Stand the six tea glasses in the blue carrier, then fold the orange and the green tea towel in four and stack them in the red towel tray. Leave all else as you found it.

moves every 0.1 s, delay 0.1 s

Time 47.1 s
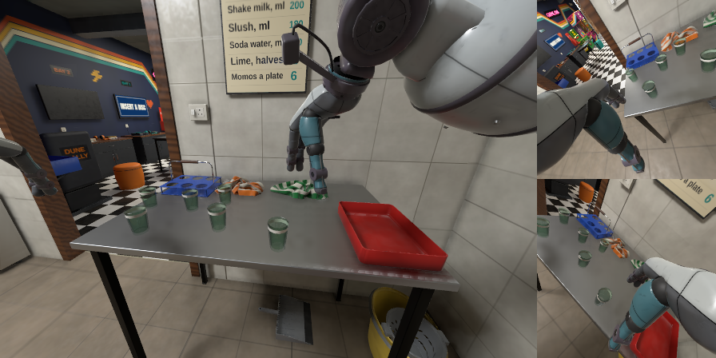C519 R519527343500600499481501598119t521486652i530630654m506630655e633512305 L374538329500600500520500402119t522514652i530370654m506370654e335550222 E489519

hold
R500498500 L500498500
R500495499e497503504 L500495500e501499503
R500490499e495504507 L500490499e502497504
R500486500e495500507 L500486499e503493504
R500481500e495494505 L500481499e503489504
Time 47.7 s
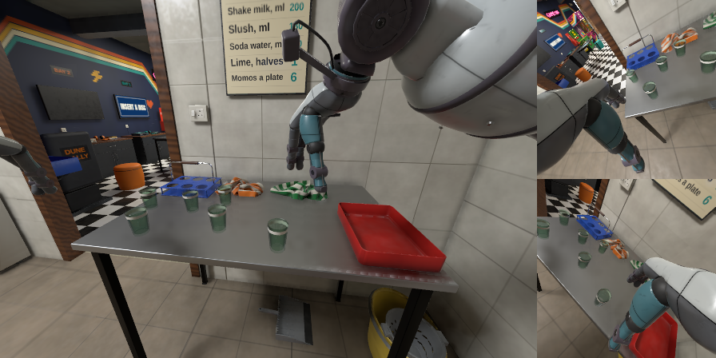C519 R519526343500600500480500598119t521486652i530630654m506630655e632516307 L374537329500600500520500402119t522514652i530370654m506370654e335552224 E489519

R500478499e494492505 L500478500e504487506
R500475499501500500500e493490505 L500474500e504484507
R500472500e493486504 L501472500e504482506
R500474500e494484502 L501474500e503481504
R500479500e496485501 L500479500e502483502
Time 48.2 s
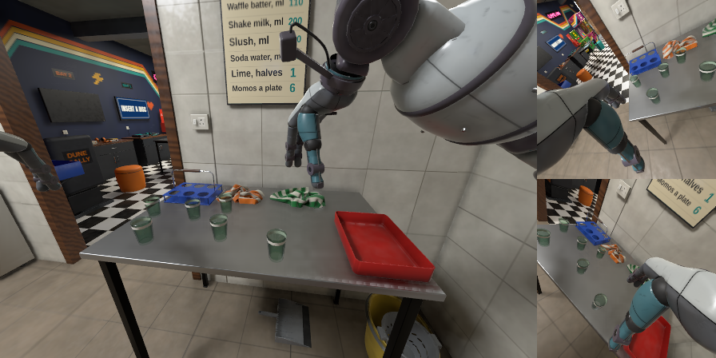C519 R518525346500600500480500598119t521486652i530630654m506630655e628523312 L374536332500600500519500402119t522514652i530370654m506370654e336557230 E489519

R500482500e497487501 L499482500e502485501
R500479501e496485501 L500479500501500500500e503484502
R500476500e496483501 L500476501e503481502
R500477500e496482501 L501476500e502479502
R500478500e496484501 L500478500e502481502
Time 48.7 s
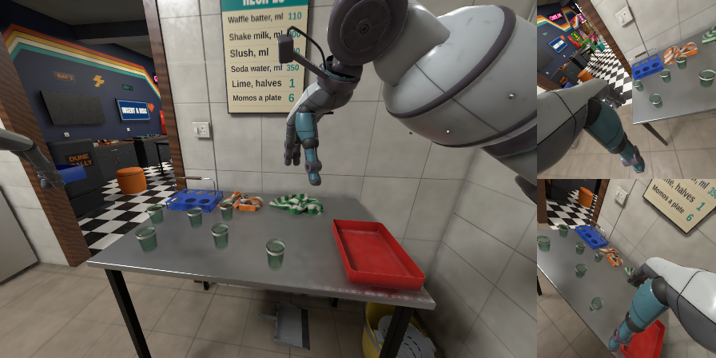C519 R518525349500600500480500598119t521486652i530630654m506630655e625526316 L373536335500600500519500402119t522514652i530370654m506370654e337559234 E489519

R500480500e496485501 L500480500e502483502
R500482500e498485500 L500482500e502483501
R500480500e497484500 L500480500e502482502
R500480500e497485500 L500480500e502483502
R500482499e497486500 L500481500e502484501
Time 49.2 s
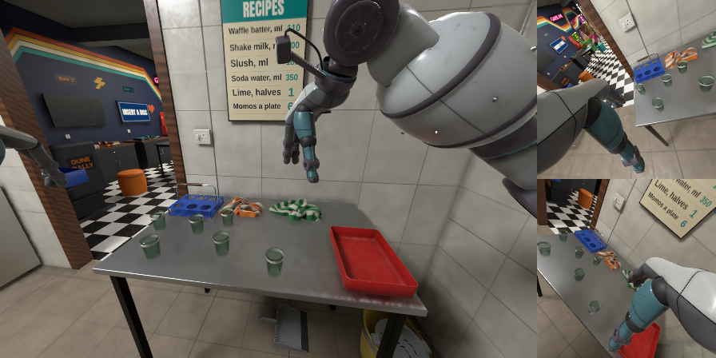C519 R517524351500600500480500598119t521486652i530630654m506630655e623528318 L373535337500600500520500402119t522514652i530370654m506370654e338559237 E489519

R500480500e497484500 L500480500e502482501
R500480500e498483499 L500480500e502482500
R500479500e498483499 L500480499e502481500
R500479499e498483499 L500480499e502481500
R500480499e497484499 L500479500e502481500
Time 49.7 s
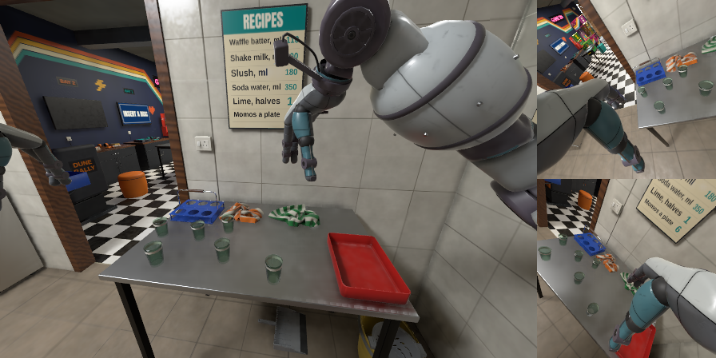C519 R517525354500600500480500598119t521486652i530630654m506630655e622530321 L372536340500600500519500402119t522514652i530370654m506370654e338561241 E489519

R500482500e498484498 L500481500e502482499
R500480500e498483498 L500480500e503481499
R500478500501500500500e498481497 L500478500e503479498
R500476500e498479496 L500476500e503476498
R501478500e498481496 L500478499e503478497
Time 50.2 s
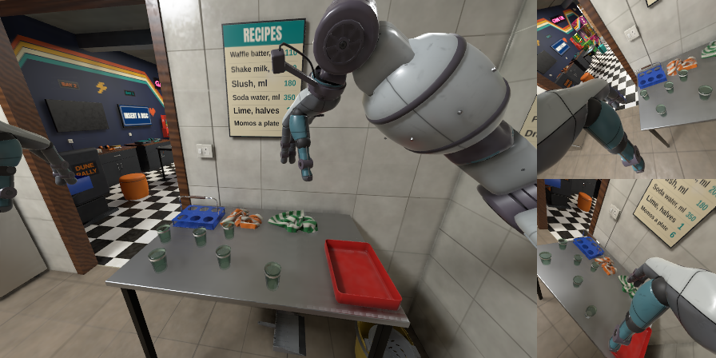C519 R516526358500600501480499598119t521486652i530630654m506630655e619534324 L371537344500600501519500402119t522514652i530370654m506370654e339563245 E489519

R500479499e497482496 L501479499e504479497
R500480500e497482495 L501479500e504478496
R500483501e498483494 L500482501e504479495
R500489501499500500500e499487493 L499489502e504483494
R499493501e497493496 L500494502e504489496
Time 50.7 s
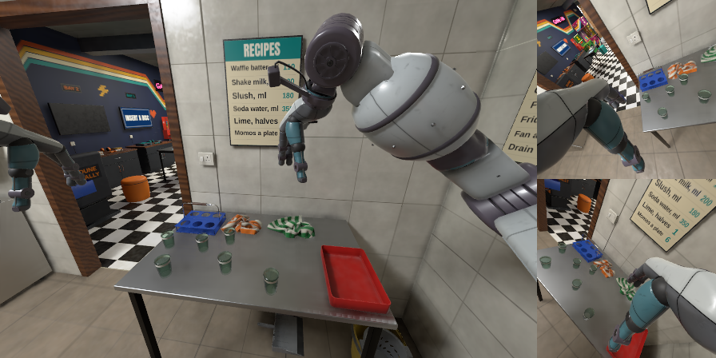C519 R515530365500600501480499598119t521486652i530630654m506630655e617538328 L370541351500600500519500402119t522514652i530370654m506370654e339565250 E489519

R499498502e496501499 L500499501499500500500e504496499
R500503503e496506502 L500504501e503503502
R500500502500500500500
hold
L500496499
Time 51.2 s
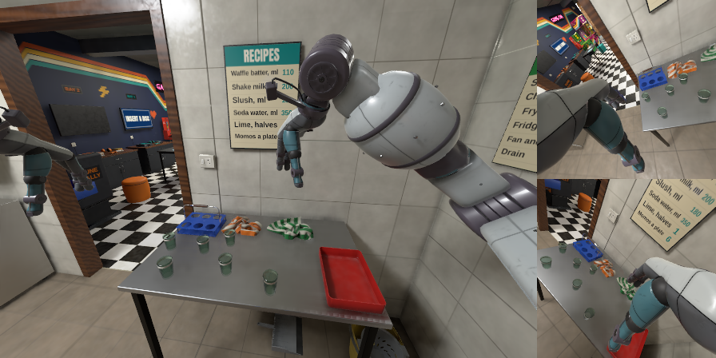C519 R514534368500600499480501598119t521486652i530630654m506630655e616543330 L369546355501600499519499402119t522514652i530370654m506370654e340568252 E489519

hold
hold
B502502499
B505505498
L499500501 B507509497
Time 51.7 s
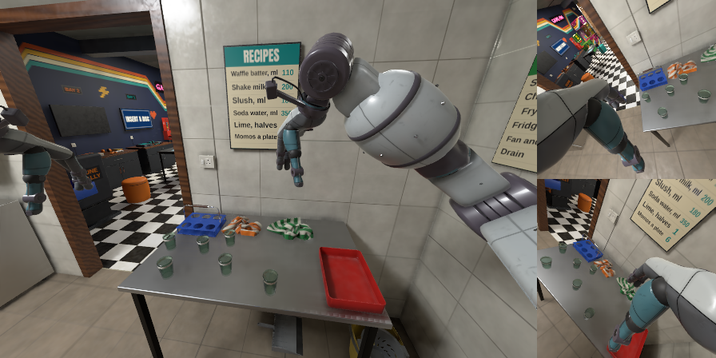C519 R514534368500600500480500598119t521486652i530630654m506630655e615542331 L369545355500600500519500402119t522514652i530370654m506370654e340567253 E489519

B510511496
B512514495
B515517493
B517520492
B519522491
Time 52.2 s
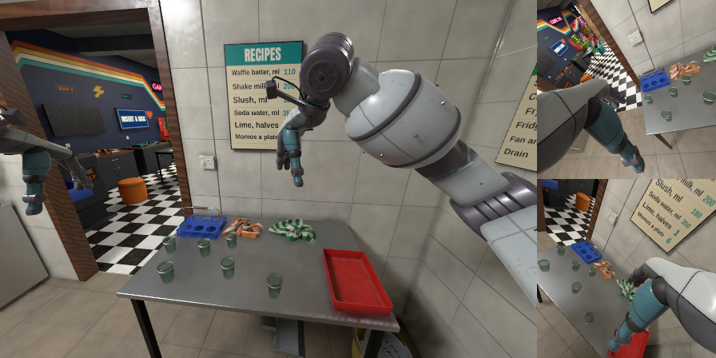C519 R514534368500600500480500598119t521486652i530630654m506630655e616542330 L369545355500600500519499402119t522514652i530370654m506370654e341567252 E489519

B521524491
B524527490
B526529489
R499500501 B528531488
B529532487
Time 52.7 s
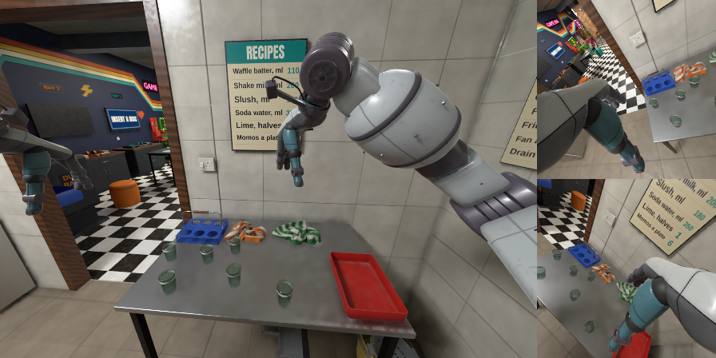C519 R514534368500600500480500598119t521486652i530630654m506630655e617542330 L369545355500600500519499402119t522514652i530370654m506370654e342567251 E489519

B531534487
B532536486
B533538486
B534539485
B535540485
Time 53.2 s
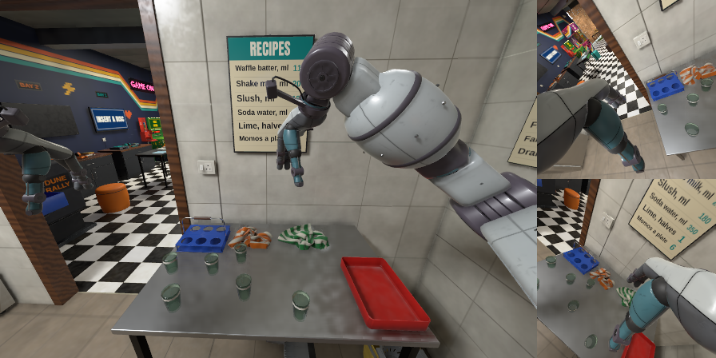C519 R514534368500600500480500598119t521486652i530630654m506630655e617542330 L369545355500600499519499402119t522514652i530370654m506370654e342567251 E489519

B536540484
B537540484
B537541484
B537541484
B537541484
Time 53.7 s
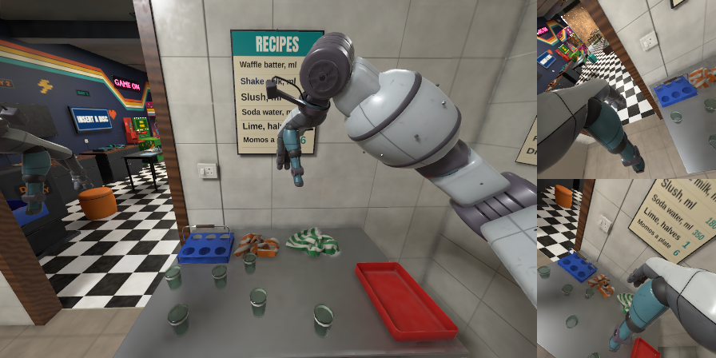C519 R514534368500600500480500598119t521486652i530630654m506630655e617542330 L369545355500600499519499402119t522514652i530370654m506370654e342567250 E489519

B537541484
B536541484
B536540484
B535539485
B534538486
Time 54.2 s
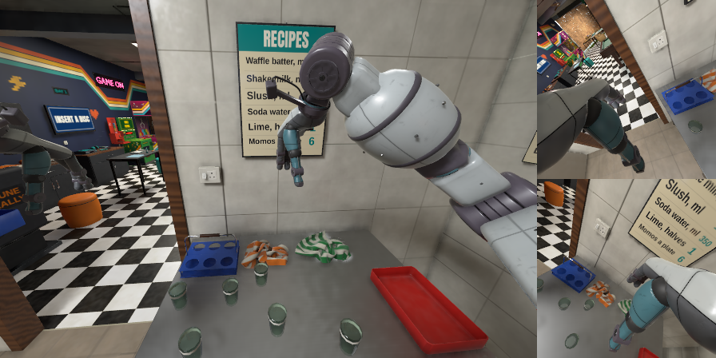C519 R514534368500600500480500598119t521486652i530630654m506630655e617542330 L369545355500600499519499402119t522514652i530370654m506370654e343567250 E489519

B532536486
B531535486
B530533487
B528532488
B526530489
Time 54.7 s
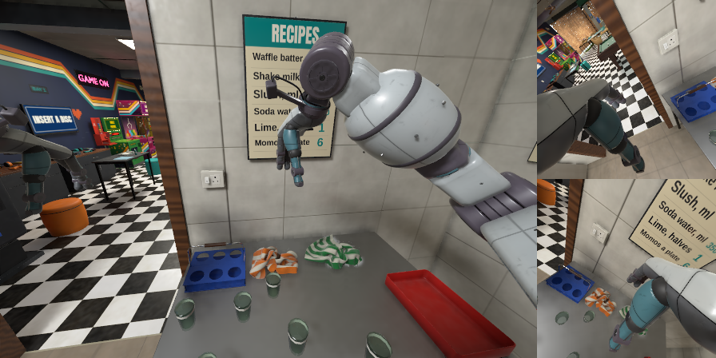C519 R514534368500600500480500598119t521486652i530630654m506630655e616542330 L369545355500600499519499402119t522514652i530370654m506370654e341567253 E489519

B524527489
B522525490
B520523491
B518520492
B516517493
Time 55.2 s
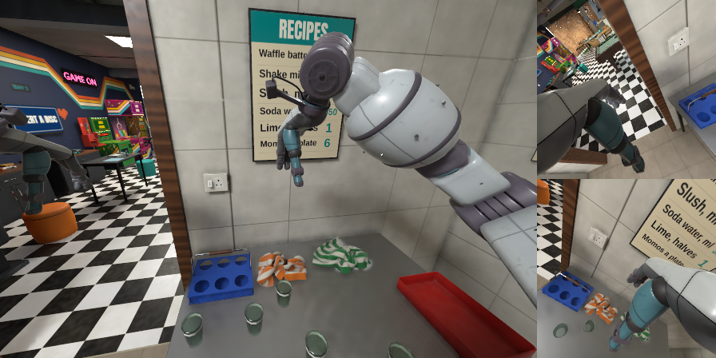C519 R514534368500600500480500598119t521486652i530630654m506630655e616542330 L369545355500600499519499402119t522514652i530370654m506370654e342567251 E489519

B513515495
B510512496
B508509497
B505506497
B503503498
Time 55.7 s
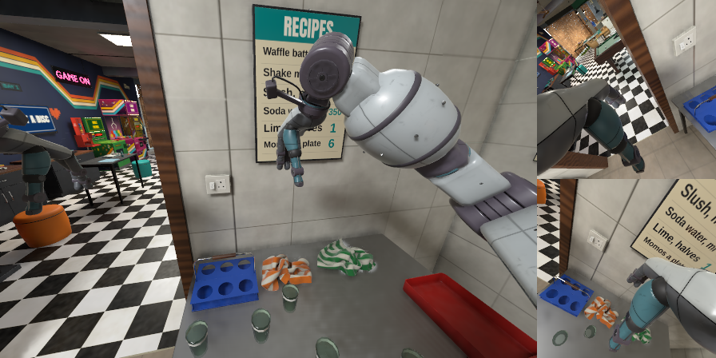C519 R514534368500600500480500598119t521486652i530630654m506630655e616542330 L369545355501600499519499402119t522514652i530370654m506370654e341567252 E489519

hold
hold
hold
hold
hold
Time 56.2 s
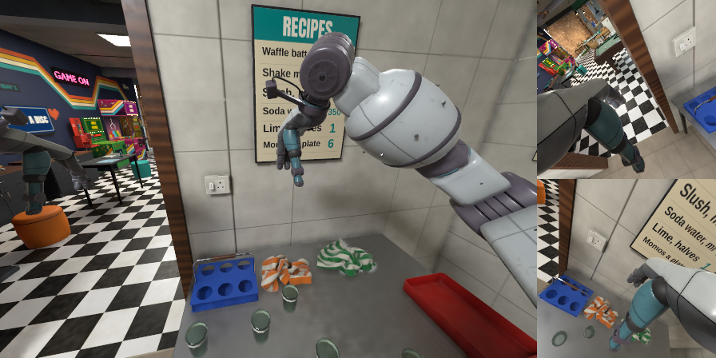C519 R514534368500600500480500598119t521486652i530630654m506630655e615542330 L369545355500600499519499402119t522514652i530370654m506370654e340567253 E489519

hold
hold
hold
E501503
E510521
E523549
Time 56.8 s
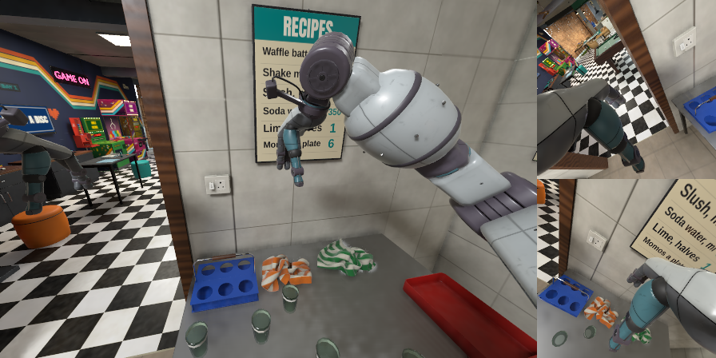C519 R514534368500600500480500598119t521486652i530630654m506630655e615542330 L369545355500600499519499402119t522514652i530370654m506370654e340567253 E489519

E536576
E541587
E535575
hold
hold
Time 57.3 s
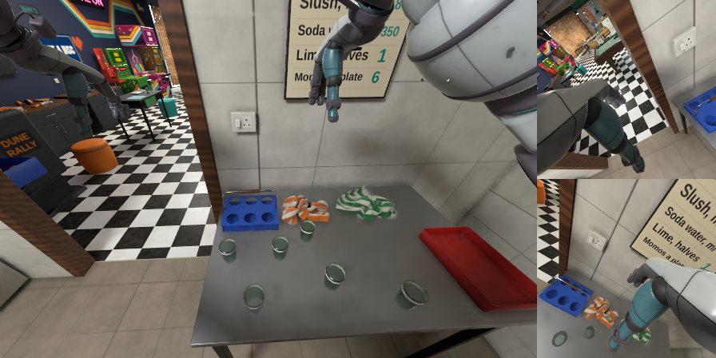C539 R536527366500600500496500600119t521486652i530630654m506630655e630535313 L391538376500600499504499400119t522514652i530370654m506370654e346560279 E498538

hold
hold
hold
hold
hold
R507510495499498502500t500502501i500498501m500497500e517498484 L500509496501504501500t500498501i500502501m500503500
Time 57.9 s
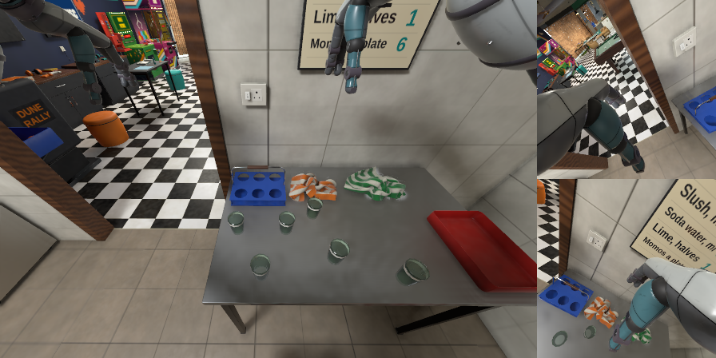C543 R540525366500600500499500600119t521486652i530630654m506630655e633534309 L396537380500600499500499400119t522514652i530370654m506370654e348559286 E500543

R516520490498496503500t500506501i500494501m500494500e533498468 L499520491501508503500t500494501i500506501m500506500
R526530483498494505500t500509501i500491501m500491500e542512457 L499530486502511504500t500491501i500509501m500509500
R531534479498492507500t500510501i500490500m500490500e543523451 L499534482502514505500t500490501i500510500m500510500
R533540478497491508500t500510500i500490500m500489500 L498540481502515505500t500490500i500510500m500511500
R533541478496491508500t500510500i500491500m500489500 L497542481502516505500t500490500i500510500m500511500
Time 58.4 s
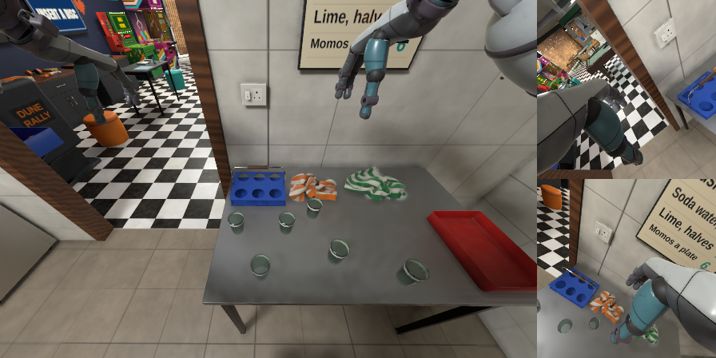C543 R551539359493600496489503599101t522497653i530618655m506619654e647538294 L395550375494600503482502402101t522503653i530382655m506381654e343563275 E500543

R533542479496491508500t500508501i500496501m500497500 L497543482502516505500t500498500i500501500m500501500
R533541479496491508500t499500500i500501500m500499500 L497543481502516505500t500487501i500509501m500505500
R533541478497491508500t500501500i500498500m500498500 L497542481502516505500t499497500i500502500m500503500
R533541478497491508500t500509500i500495500m500495500 L497542480502516505500t500497500i500503500m500505500
R533541478496491507500t500499500i500501500m500499500 L497542481502516505500t500499500i500500499
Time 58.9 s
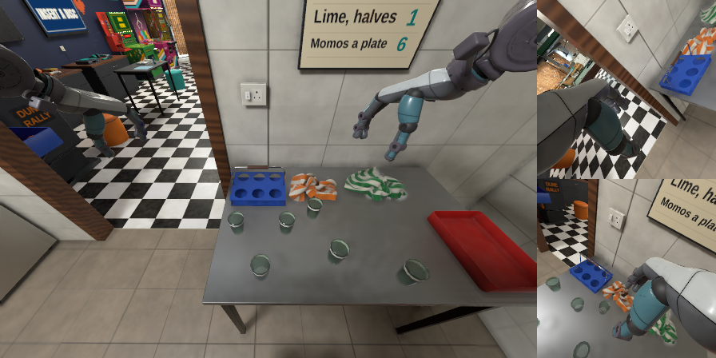C543 R567560348481597489473506596086t521505654i530611655m506612654e665547261 L393572365485598510455503411080t521491654i530392655m506390654e333564252 E500543

R533541479496491507500t500499500i500500499m500499500 L497542481502516505500t501485500i500509500m500506500
R532542480496491508500m500501500 L497541482502516505500t500500499i500500499m500501500
R533542480496492508500 L496537484502514505500i500498500
R533541480496492507500 L497530487502511503500
R533541480497491507500 L498521491501508502500t500504500
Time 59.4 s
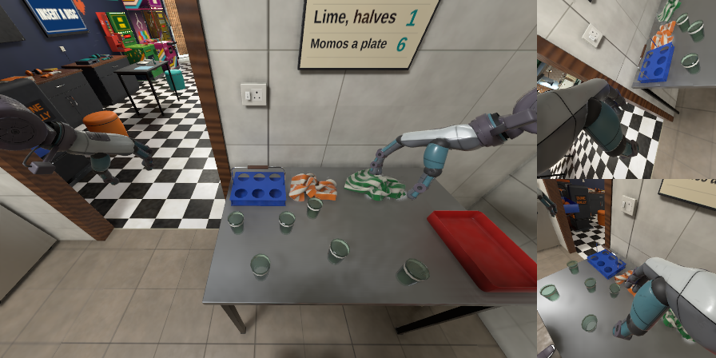C543 R584581337471593479457507590084t521506654i530610654m506610654e672542231 L392592357479596519432500427077t521490653i530392655m506393654e328548232 E500543

R532541480497491508500 L499512495
R532542480496491507500
R532541481496491507500 L500500500500500500500
R532541480496491507500e500500491
R533541480497491507500
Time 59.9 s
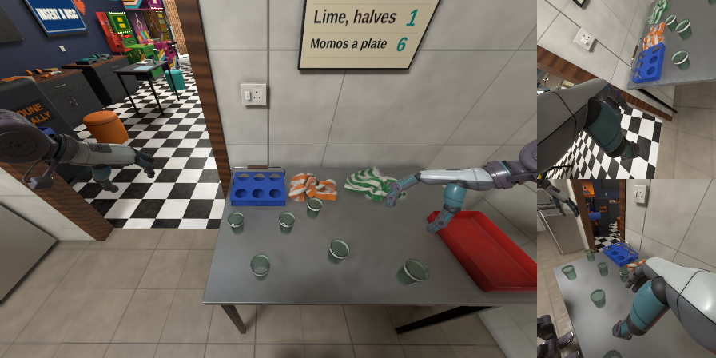C543 R600602326463587469442505581084t521506654i530610654m506610654e673535218 L392596355479595521428500430081t521493653i530392655m506392654e327540228 E500543

R532541480497491507500
R531540480496491506500
R529539481496492506500
R523531486497493505500
R516522490498495503500
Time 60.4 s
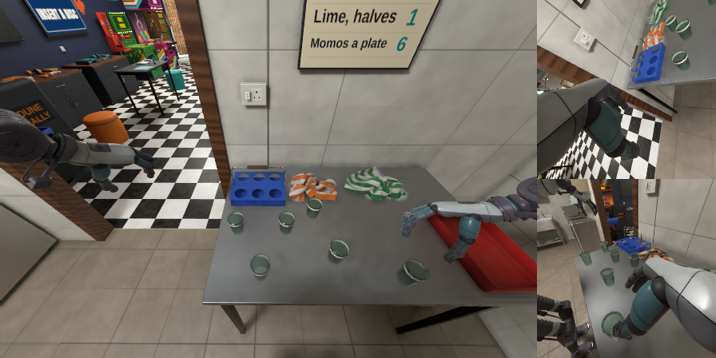C543 R616622315458580459431500572084t521506654i530610654m506610654e673537217 L392596354479595521428500430081t521493653i530392655m506392654e327540228 E500543

R509511494499497501500
L499500500
hold
hold
R496507497
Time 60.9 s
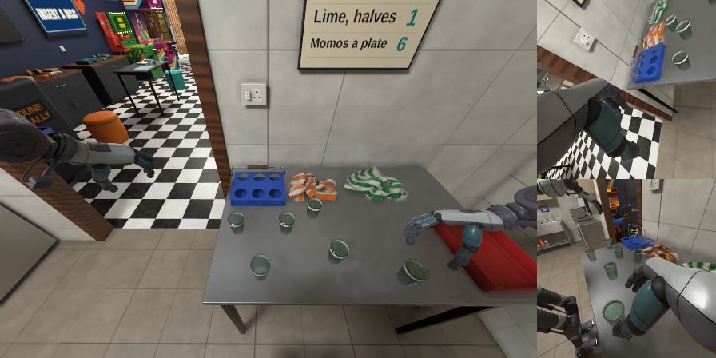C543 R619626313457579456428500569084t521506654i530610654m506610654e673538219 L392596355479595521428500430081t521493653i530392655m506392654e327540228 E500543

R493515492i500496500m500498500
R491520488t500503499i500495500m500495500
R490520488
R489520488t500503500
R489519489t500502500i500498500
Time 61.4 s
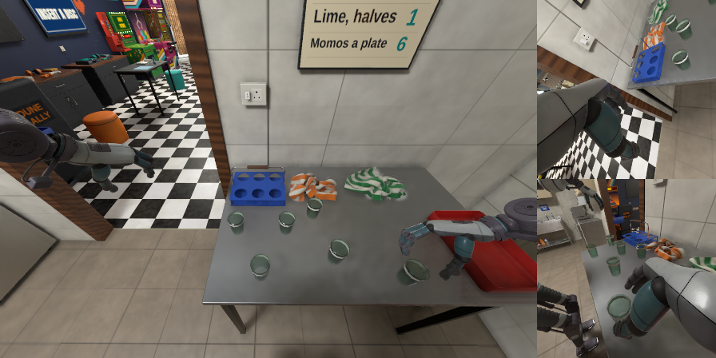C543 R615635308458579456428500569077t521508653i530606654m506606654e673538219 L392596355479595521428500430081t521493653i530392655m506392654e327540228 E500543

R491517491t500502500i500500501
R493514492
R496508495
hold
hold
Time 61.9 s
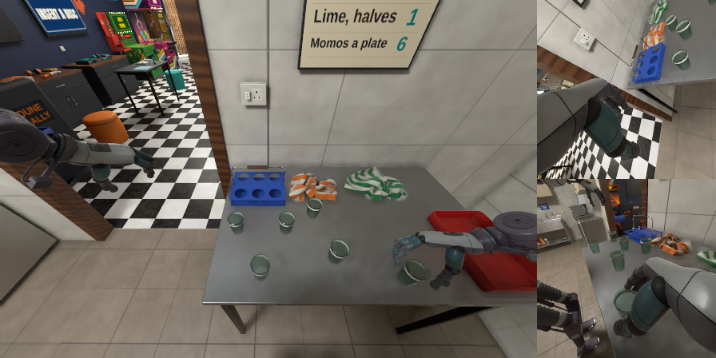C543 R611642304458579456428500569075t522511653i530606655m506606654e673539220 L392596355479595521428500430081t521493653i530392655m506392654e327540228 E500543

Rt500502500m500498500
Rt500506500i500497499m500495500
Rm500495500
Rt500505500i500496500m500495500
Rt500504500i500495500m500495500
Rt500504500i500495500m500495500
Ri500495500m500495500
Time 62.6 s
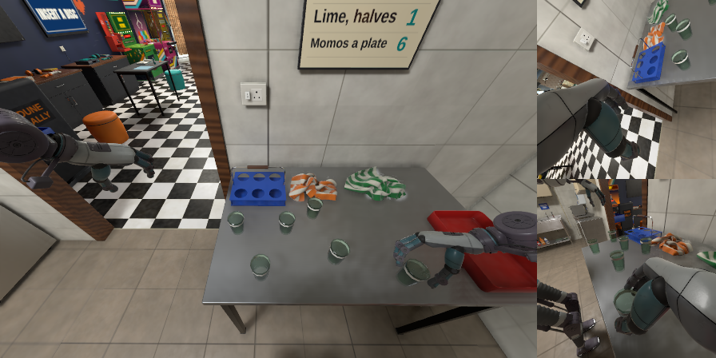C543 R611642304458579456428500569062t522517653i530601655m506599655e673539220 L392596355479595521428500430081t521493653i530392655m506392654e327540228 E500543

Rt500503500i500495500m500495500
Rt500503500i500495500m500495500
Rt500499500i500495500m500500499
Ri500495500m500501500
Rt500507500i500497500m500497500
Rt501515498i500494499m500494499
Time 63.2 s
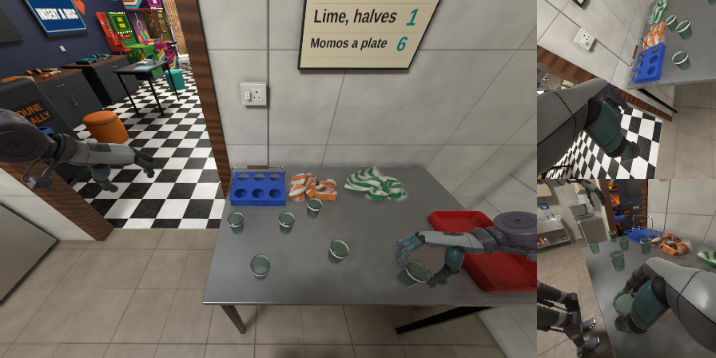C543 R611641304458579456428500569055t522518653i530593655m506594654e673539220 L392596355479595521428500430081t521493653i530392655m506392654e327540228 E500543

Rt501522497i500490498m500493498
R500498500t501519497
R500487500t501520497i500488498m500492498
R500474500
R499460500
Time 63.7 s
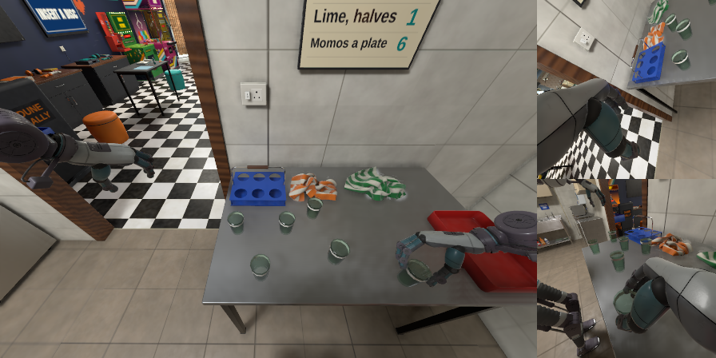C543 R611640304458579456428500569050t521522653i530592655m506593654e673538219 L391596354479595521428500430081t521493653i530392655m506392654e327540228 E500543

R499451500
R500446500e498486480
R500444500
R500444500
R498446501
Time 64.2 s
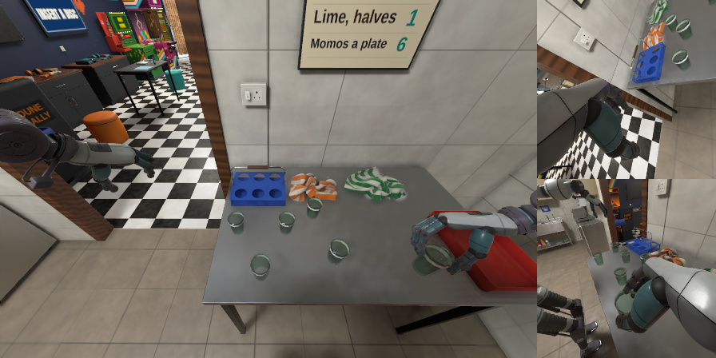C543 R611615304458580457428500569049t521523653i530591654m505593654e672531210 L392596355479595521428500430081t521493653i530392655m506392654e327540229 E500543

R491449509
R482456517
R471472527
R463487534
R459497538
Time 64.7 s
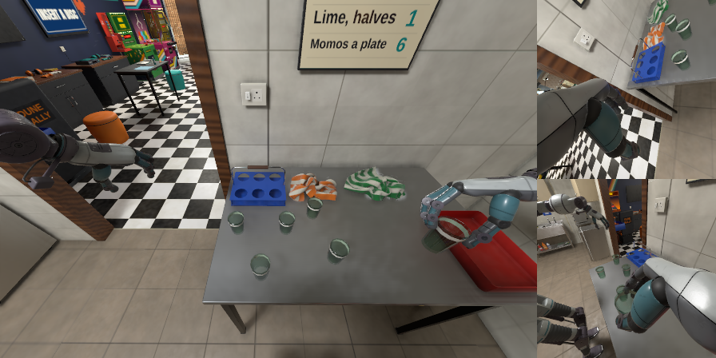C543 R604591311458580456428500569049t521523653i530591654m505593654e672530211 L392596355479595521428500430081t521493653i530392655m506392654e327541229 E500543

R459499539
R459499538
R459499537
R458500537
R458501538e490526549
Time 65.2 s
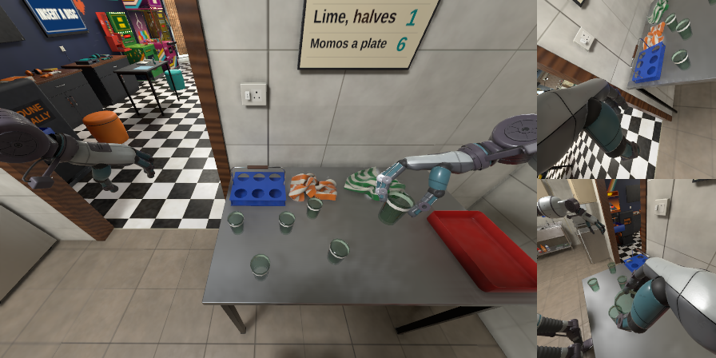C543 R583590330458579455427500569049t521523653i530591654m505593654e672546235 L392596355479595521428500430081t521493653i530392655m506392654e327541229 E500543

R458501539
R459500539
R459501538
R462500535501501500500
R475500522
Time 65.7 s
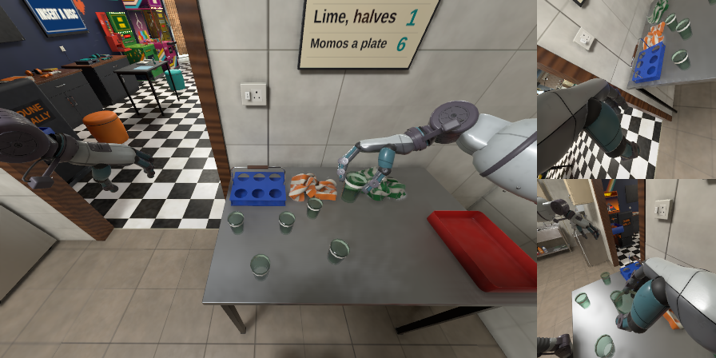C543 R561590350458579455427501569049t521523653i530591654m505593654e664559262 L392596355479595521428500430081t521493653i530392655m506392654e327541229 E500543

R490500508
R500501500
hold
hold
hold
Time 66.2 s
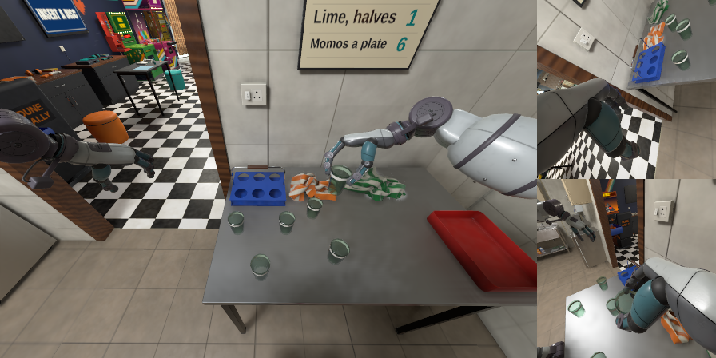C543 R555590355458579456428500569049t521523653i530591654m505593654e660562269 L391596355479595521428500430081t521493653i530392655m506392654e327540229 E500543

R500501501
R500501501
hold
hold
hold
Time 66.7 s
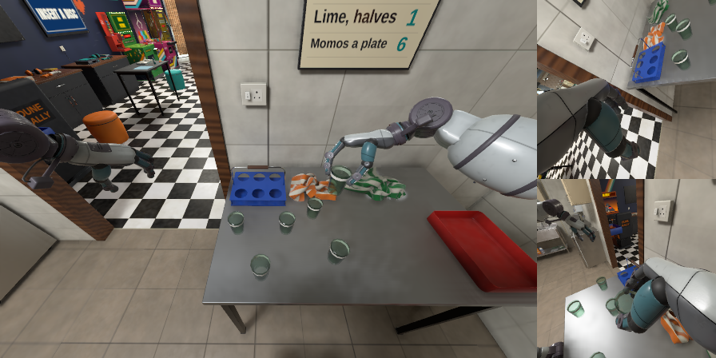C543 R555591356458579456428500569049t521523653i530591654m505593654e661562269 L392596355479595521428500430081t521493653i530392655m506392654e327540228 E500543

Rt503519497i499488498m501491499
R491500508e495500510
R475500523e485505529
R462499535e475509544
R457501539e470511547
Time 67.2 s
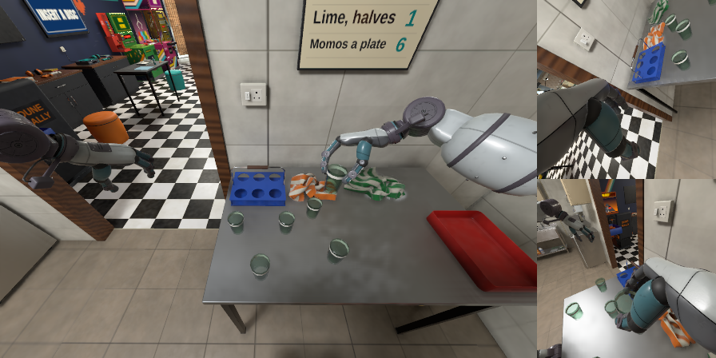C543 R550591360457579456428500569049t523522653i530591655m506592655e658563275 L391596355479595522428500430081t521493653i530392655m506392654e327541229 E500543

R457499540e468508545
R458499538e466507543
R459499537t500520497e465505542
R459499537e463503540
R458500538e461502538
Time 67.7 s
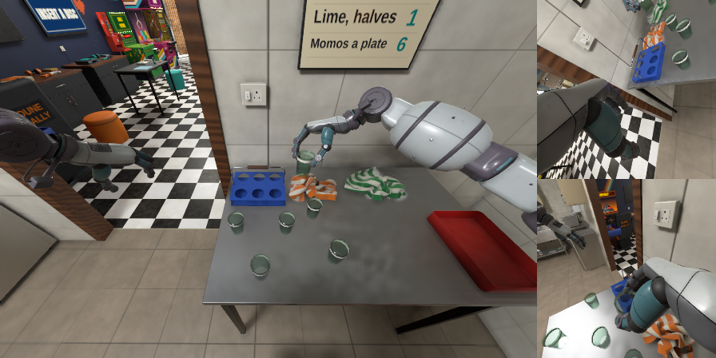C543 R529591379458579455428501569049t523522653i530591655m506592655e641567298 L391596355479595521428500430081t521493653i530392655m506392654e327541229 E500543

R457499539e459501536
R457500539e457500535
R457500538e456498533
R458499538e454496531
R458499538e451495530
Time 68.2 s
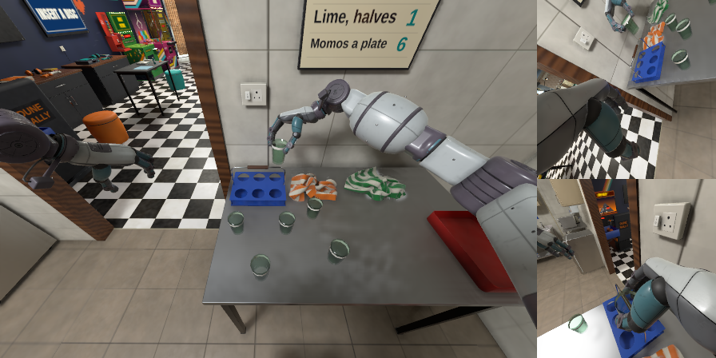C543 R507591399458579455427501569049t522522654i530591655m506592655e618568317 L392596355479595521428500430081t521493653i530392655m506392654e327541229 E500543

R461505535e453498525
R467514530e458502519
R477524522e470508511
R488529512e483512503
R497533504e494516498
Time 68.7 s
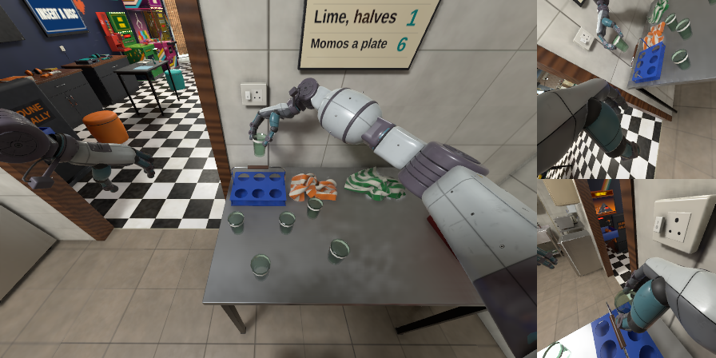C543 R489596415458579455427501569049t522522654i530591655m506592655e596567329 L392596355479595521428500430081t521493653i530392655m506392654e328540228 E500543

R501532501e498515496
R501533499e499516496
R500533499e498516496
R499533500e497516496
R499533500e495515496
